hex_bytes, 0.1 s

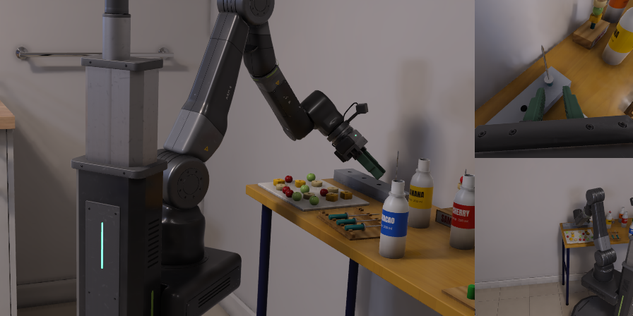R 374 456 1909, 71 65 -25, -32 -1 -95, 28. Base. Camera 1352, 1 22 98, 100 -4 0

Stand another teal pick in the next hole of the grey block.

7FD8627AD81E7557B8BF7800800800
